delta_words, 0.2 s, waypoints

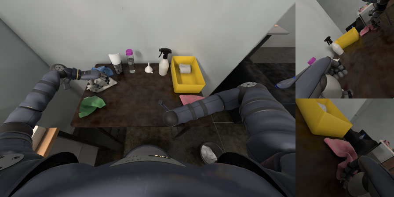R 213 600 250, 15 98 9, 84 -17 52, 0, tips 16 43 121, 21 57 124, 4 59 124, -12 55 121, -28 58 109. L -290 498 426, 30 95 10, -89 32 -32, 40, tips 15 -19 124, 21 -75 126, 4 -75 126, -13 -75 121, -27 -77 109. Base. Head 0 57. Camera 1301, 0 84 54, 100 0 0

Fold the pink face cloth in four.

R up 8 ccw 1 close 1t500503498i500496499m500498500r500500500l500500500 L right 0 open 1t500500500i500500500m500500500r500500500l500500500 B500500500
